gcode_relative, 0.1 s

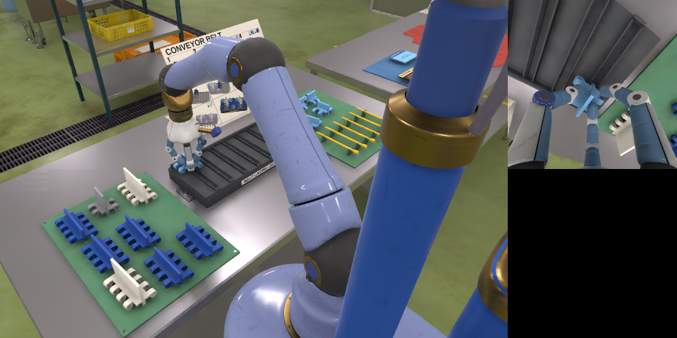R 613 -98 66, 1 -5 -100, -2 100 -5, 28, tips 0 -23 147, 18 11 146, -19 11 146. Base. Camera -131 369 725, 56 -54 -62, -69 -72 0

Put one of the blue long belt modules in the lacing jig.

G91 G1 X0.8 Y4.2 Z11.1 A0.0 B0.0 C0.0 S27.9
